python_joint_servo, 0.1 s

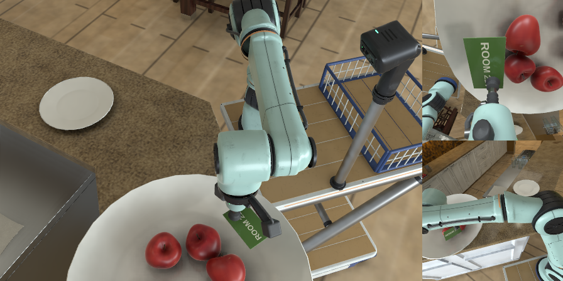R joints -34 21 46 79 -15 87 137, 539 404 145, 0 0 -100, 85 52 0, 0. Camera 680 713 817, -17 -59 -79, -96 28 0
arm.servo_j([-0.590, 0.361, 0.795, 1.373, -0.254, 1.511, 2.391])
arm.gripper.move(0.000)

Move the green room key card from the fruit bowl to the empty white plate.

arm.servo_j([-0.569, 0.345, 0.790, 1.390, -0.241, 1.505, 2.370])
